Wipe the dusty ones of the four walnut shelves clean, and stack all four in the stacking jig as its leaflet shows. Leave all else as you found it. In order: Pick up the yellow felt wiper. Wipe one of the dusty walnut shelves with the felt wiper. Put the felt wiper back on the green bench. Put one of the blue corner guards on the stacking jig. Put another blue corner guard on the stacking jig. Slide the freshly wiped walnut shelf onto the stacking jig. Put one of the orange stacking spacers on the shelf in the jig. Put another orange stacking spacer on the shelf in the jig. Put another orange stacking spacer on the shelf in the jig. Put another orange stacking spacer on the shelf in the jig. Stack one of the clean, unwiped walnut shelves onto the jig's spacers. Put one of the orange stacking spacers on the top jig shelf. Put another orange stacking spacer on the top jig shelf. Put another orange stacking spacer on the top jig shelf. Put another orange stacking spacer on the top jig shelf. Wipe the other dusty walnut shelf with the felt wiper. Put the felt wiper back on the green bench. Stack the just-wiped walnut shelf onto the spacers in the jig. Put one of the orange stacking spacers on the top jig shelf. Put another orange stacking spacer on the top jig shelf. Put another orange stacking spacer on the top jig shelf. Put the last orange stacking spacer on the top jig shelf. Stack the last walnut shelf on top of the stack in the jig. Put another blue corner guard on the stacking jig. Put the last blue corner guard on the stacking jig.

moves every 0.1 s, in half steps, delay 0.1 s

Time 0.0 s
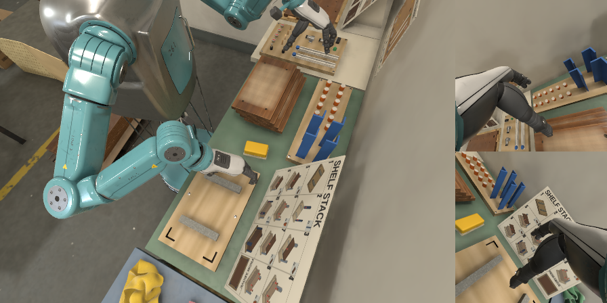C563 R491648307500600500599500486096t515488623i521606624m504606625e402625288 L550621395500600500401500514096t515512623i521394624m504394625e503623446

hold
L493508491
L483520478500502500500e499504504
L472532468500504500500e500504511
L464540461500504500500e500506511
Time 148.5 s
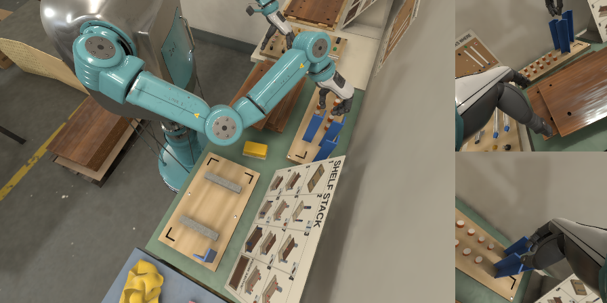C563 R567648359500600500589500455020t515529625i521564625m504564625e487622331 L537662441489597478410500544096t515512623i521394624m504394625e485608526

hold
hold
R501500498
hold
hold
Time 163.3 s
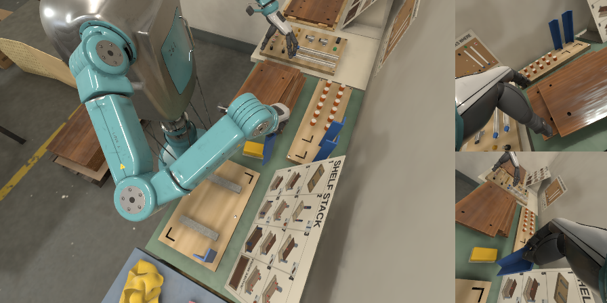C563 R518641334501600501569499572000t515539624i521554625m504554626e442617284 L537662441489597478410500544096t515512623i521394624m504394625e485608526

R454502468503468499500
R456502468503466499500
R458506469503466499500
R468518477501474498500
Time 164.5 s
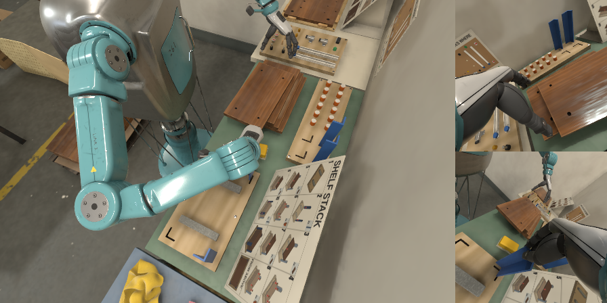C563 R505649325502600504540495591000t515539624i521554625m504554626e430614280 L537662441489597478410500544096t515512623i521394624m504394625e485608526

hold
hold
hold
hold
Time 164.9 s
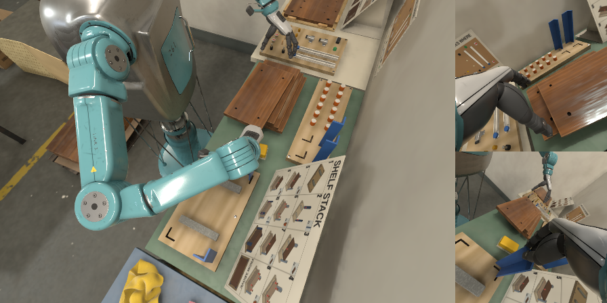C563 R505649325502600504540495591000t515539624i521554625m504554626e430614280 L537662441489597478410500544096t515512623i521394624m504394625e485608526

hold
hold
hold
hold
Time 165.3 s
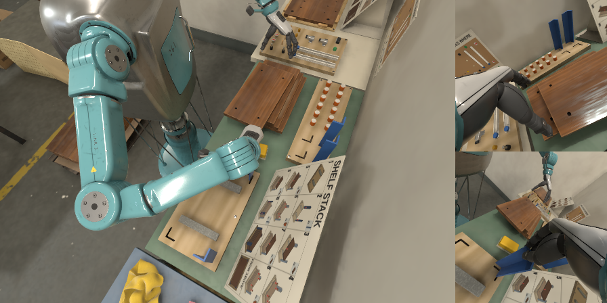C563 R505649325502600504540495591000t515539624i521554625m504554626e430614280 L537662441489597478410500544096t515512623i521394624m504394625e485608526

hold
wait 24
R501500498
R501502498498498499500
R501504498496498500500
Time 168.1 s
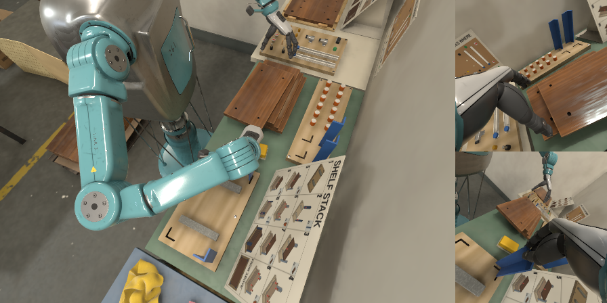C563 R505649325503600504540495592000t515539624i521554625m504554626e430614280 L537662441489597478410500544096t515512623i521394624m504394625e485608526

R500506500496500500500
R502504501
R503504499497500501500
R501502498496500500500
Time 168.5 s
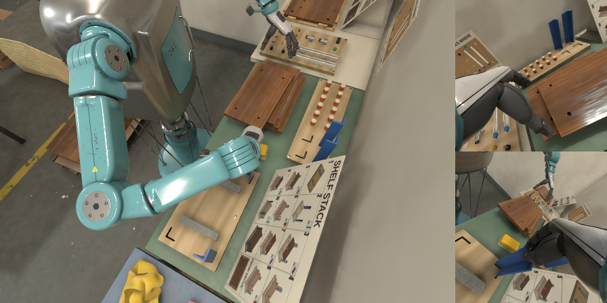C563 R505650325502600501540498592000t515539624i521554625m504554626e431614280 L537662441489597478410500544096t515512623i521394624m504394625e485608526

R500502500
hold
hold
hold
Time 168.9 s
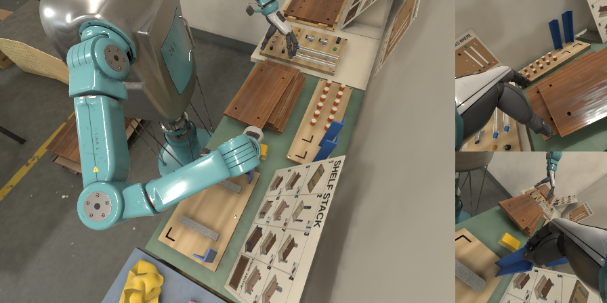C563 R505651325502600500540499592000t515539624i521554625m504554626e431614280 L537662441489597478410500544096t515512623i521394624m504394625e485608526

hold
hold
hold
hold
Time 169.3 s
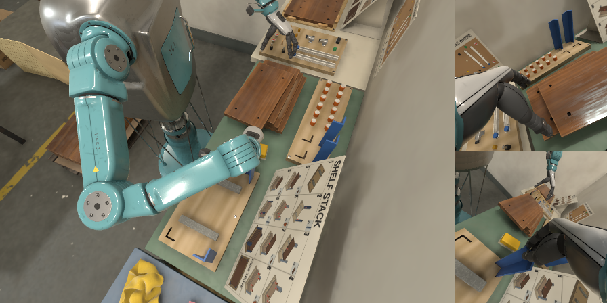C563 R505651325502600500540499592000t515539624i521554625m504554626e431614280 L537662441489597478410500544096t515512623i521394624m504394625e485608526

hold
hold
hold
hold
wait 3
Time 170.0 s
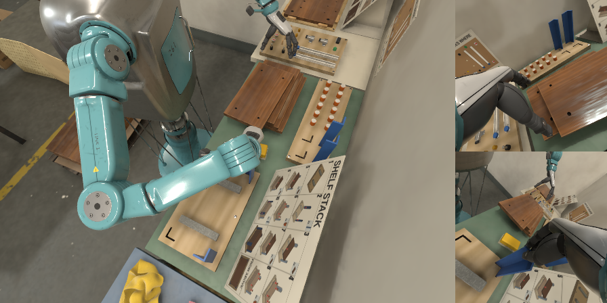C563 R505651325502600500540499592000t515539624i521554625m504554626e431614280 L537662441489597478410500544096t515512623i521394624m504394625e485608526

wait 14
R502502501
hold
hold
hold
hold
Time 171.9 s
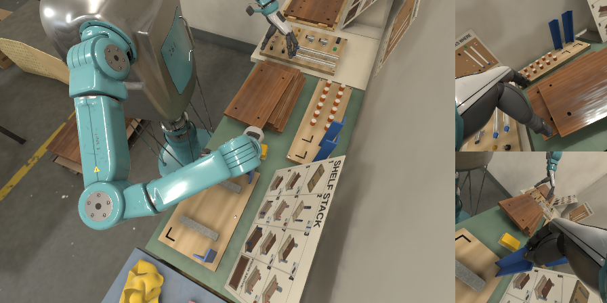C563 R506651325502600500540499592000t515539624i521554625m504554626e431615280 L537662441489597478410500544096t515512623i521394624m504394625e485608526

hold
hold
hold
hold
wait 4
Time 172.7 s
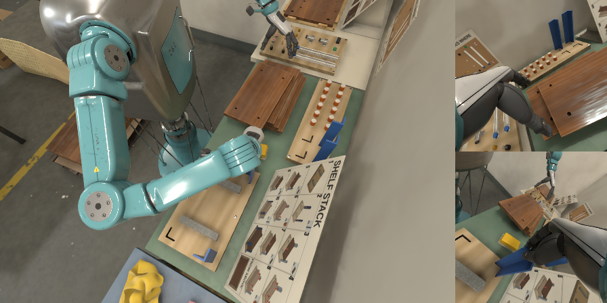C563 R506651325502600500540499592000t515539624i521554625m504554626e431615280 L537662441489597478410500544096t515512623i521394624m504394625e485608526

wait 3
R502498501
R502500501
hold
R499502502
R499502502
